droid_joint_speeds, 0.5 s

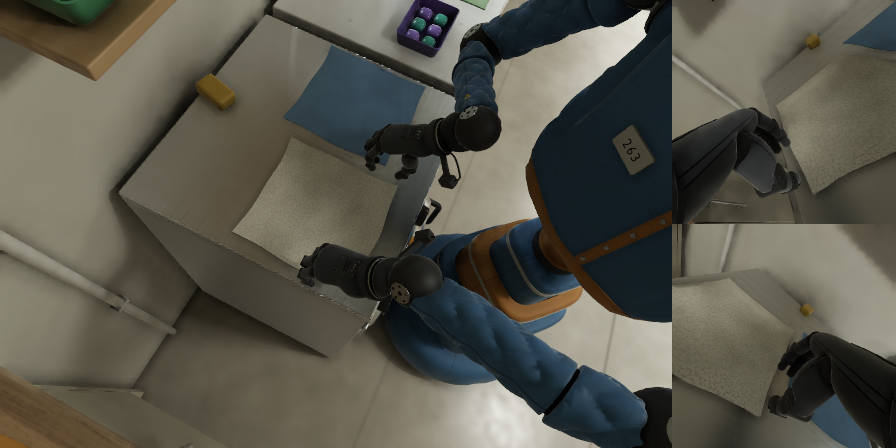R joints 17 33 -43 128 -6 -113 85, 392 -246 909, 2 -3 -100, 71 -70 4, 40, tips 17 19 123, 26 75 125, 6 75 125, -15 75 121. L joints 78 8 -102 69 -120 37 -147, 570 -66 911, 2 -2 -100, -72 70 -3, 40, tips 17 -18 124, 26 -74 125, 6 -75 125, -15 -75 121. Torso joints 439. Camera 694 107 1618, -21 -34 -92, -94 32 9

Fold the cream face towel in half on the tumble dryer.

[0.02, -0.13, -0.09, -0.32, -0.09, 0.22, 0.04, 0.59, 0.000, 0.003, 0.000, 0.000, 0.000, 0.000, 0.000, -0.003, 0.000, 0.000, -0.003, 0.000, -0.16, -0.13, -0.05, -0.07, -0.29, -0.03, 0.25, 0.60, 0.000, -0.003, 0.000, 0.000, 0.002, 0.000, 0.000, 0.003, 0.000, 0.000, 0.002, 0.000, 0.000]
